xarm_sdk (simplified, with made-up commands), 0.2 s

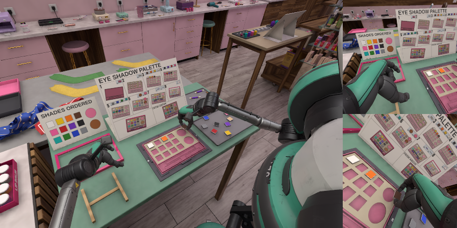R 429 -300 52, 0 0 -100, 96 -26 0, 11, tips 15 28 124, 15 65 126, 7 43 66, -10 41 59, -22 41 54. L 539 31 107, -20 -53 -82, -94 35 0, 45, tips 15 -6 124, 15 -87 126, 6 -44 74, -10 -40 66, -22 -39 59. Base. Camera 171 262 658, 39 -65 -66, -85 -53 3
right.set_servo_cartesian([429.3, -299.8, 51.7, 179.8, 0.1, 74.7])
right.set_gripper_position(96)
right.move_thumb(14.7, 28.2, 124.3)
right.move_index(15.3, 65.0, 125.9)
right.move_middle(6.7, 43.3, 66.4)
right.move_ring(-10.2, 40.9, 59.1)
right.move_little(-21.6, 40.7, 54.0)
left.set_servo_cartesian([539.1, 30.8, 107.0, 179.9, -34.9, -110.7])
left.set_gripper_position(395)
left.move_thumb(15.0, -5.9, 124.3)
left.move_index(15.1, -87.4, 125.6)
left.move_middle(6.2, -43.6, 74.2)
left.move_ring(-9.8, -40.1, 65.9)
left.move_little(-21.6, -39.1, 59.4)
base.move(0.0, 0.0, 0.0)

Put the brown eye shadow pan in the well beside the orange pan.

right.set_servo_cartesian([445.5, -270.9, 52.3, 179.9, 0.1, 70.7])
right.set_gripper_position(0)
right.move_thumb(15.8, 34.7, 123.4)
right.move_index(16.1, 58.3, 124.4)
right.move_middle(6.6, 43.3, 67.0)
right.move_ring(-10.0, 40.7, 59.2)
right.move_little(-21.2, 40.7, 53.9)
left.set_servo_cartesian([538.8, 30.8, 107.1, 179.9, -34.9, -110.7])
left.move_thumb(14.9, -5.9, 124.3)
left.move_index(15.1, -87.8, 125.8)
left.move_middle(6.2, -43.5, 74.4)
left.move_ring(-9.8, -40.1, 66.0)
left.move_little(-21.4, -38.8, 58.9)
